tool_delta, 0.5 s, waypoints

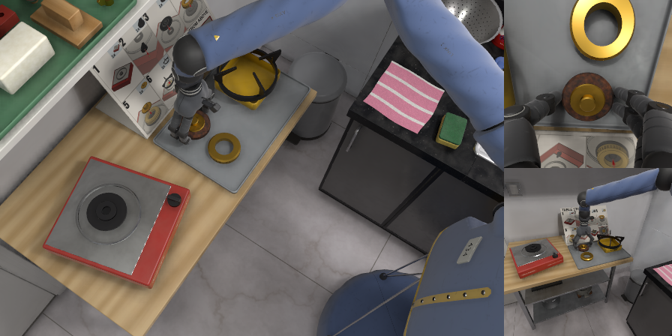R -114 1232 684, -1 100 -1, -54 -1 -84, 91, tips 0 -58 177, 15 55 178, -15 56 178. Base. Camera 1262, 4 91 40, 100 -4 0

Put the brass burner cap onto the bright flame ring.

R500500473500500500506t500497500i500504500m500503500 B500500500
